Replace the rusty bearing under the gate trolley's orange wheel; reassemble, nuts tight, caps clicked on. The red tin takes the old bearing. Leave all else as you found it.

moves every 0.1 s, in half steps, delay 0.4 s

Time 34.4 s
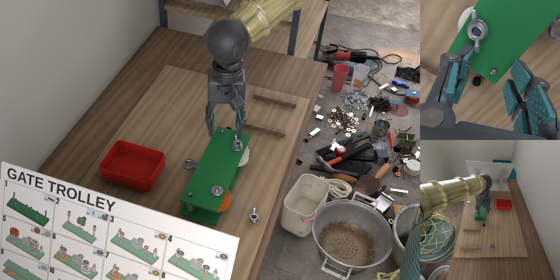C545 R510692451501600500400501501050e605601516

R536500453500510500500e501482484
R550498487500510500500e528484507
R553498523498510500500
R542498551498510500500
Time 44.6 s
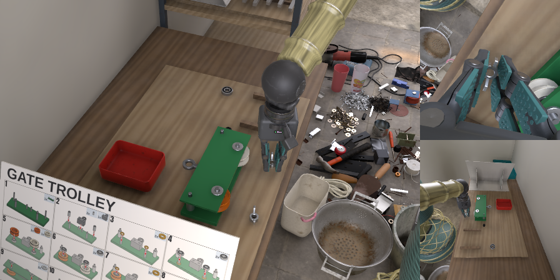C545 R539706436500600500400500503015e611597517

R500500500500500502512
hold
R500500498500500500500
hold
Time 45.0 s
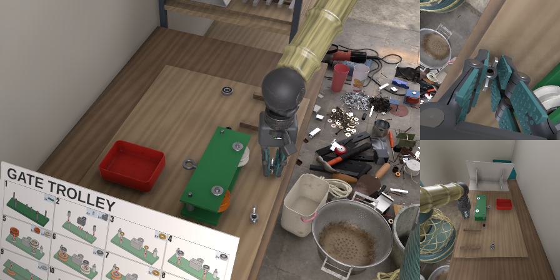C545 R539709436501600500400501504015e609598517

R500492500
R500480500
R498458498500502500508
R496432499500504500500e528478497
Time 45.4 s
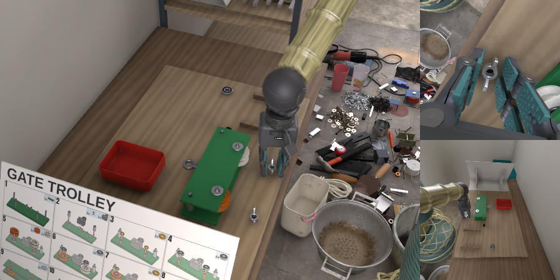C545 R539709436500600500400500504027e609598517

R479422494500510500530e519474490
R451428487500518500500e491474473
R425448477500522498533e462478458
R409470472500522500500e440486450
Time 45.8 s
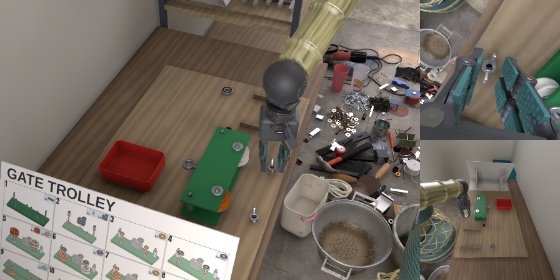C545 R539700436500600500400500506035e613594517

R405488473500520500530e432494450
R408498474500520500500e430502452
R425504477500518502515e442506460
R448506485500512502500
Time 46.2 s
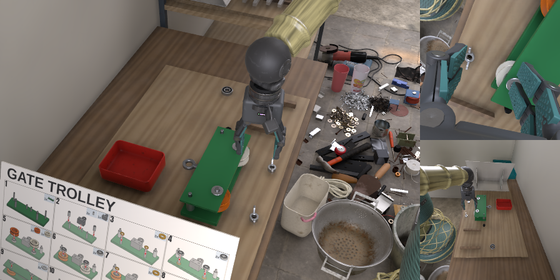C545 R524688431500600500402500520080e607590509

R472504493500506502500
hold
hold
hold
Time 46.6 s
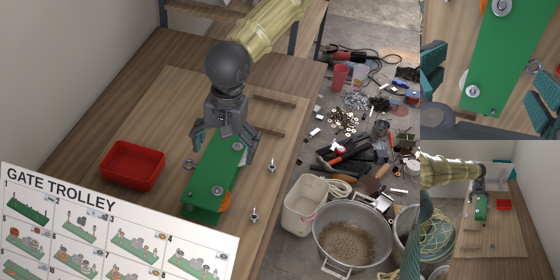C545 R509688427501600500405501532106e596590501

hold
R500512500
R500524500500500500496
R500540500
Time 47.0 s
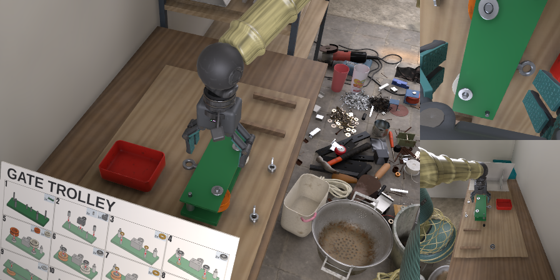C545 R507689427500600500406500533106e594590499

R500550500e482520503
R500544500e484520503
R500528500e490512502
R500512500
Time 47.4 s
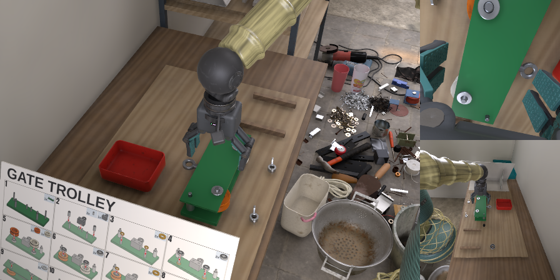C545 R507694427500600500406500533102e592592499

R500504500
hold
R502500500500500500460
R502498500500500500460
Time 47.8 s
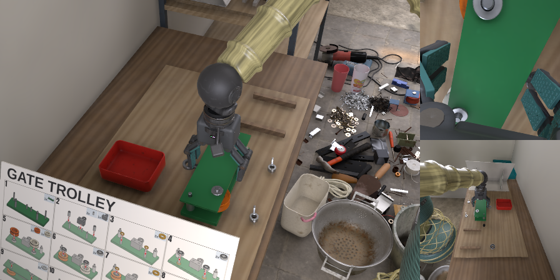C545 R507701427500600500406500533102e590595500

R500498500500500500460
R500500500500500500468
hold
hold
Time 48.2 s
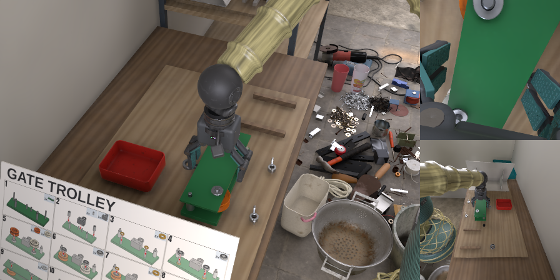C545 R507701427500600500406500533099e589595500

hold
hold
R500490498
R500478498
R500466498
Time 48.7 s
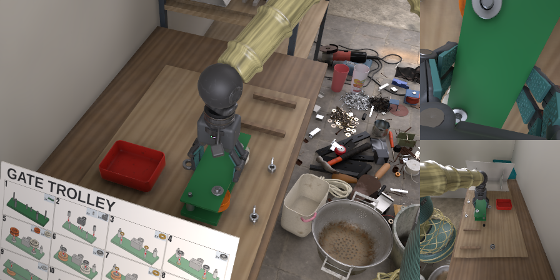C545 R507701427500600500406500534085e590595500

R502462500
R502468500
hold
hold
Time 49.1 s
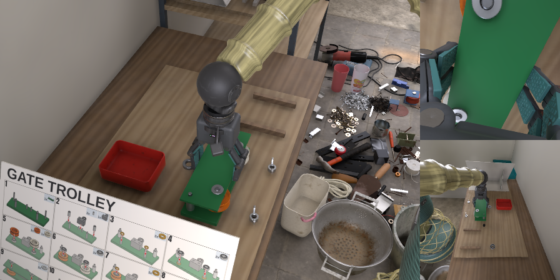C545 R507698427500600500406500533084e591593499

hold
R506492509e508504511
R515488524e520504521
R529486546e541500533
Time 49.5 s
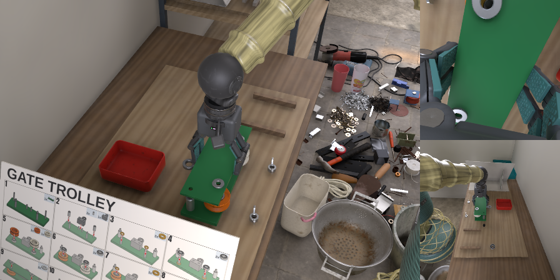C545 R507695427500600500406500533084e592592499

R540482562e557498544
R548482574e571500552
R552486582e577504553
R552488584e579508553
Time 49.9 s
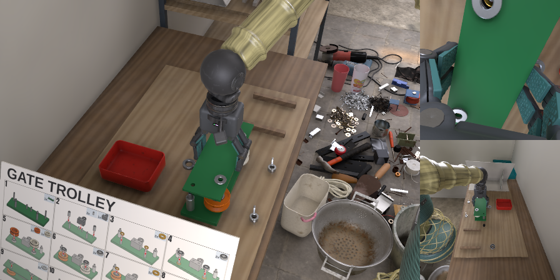C545 R510694432500600500406500533084e597593504

R552488584e578512551
R552494584e578516549
R552500584e577520545
R552506584e579522544
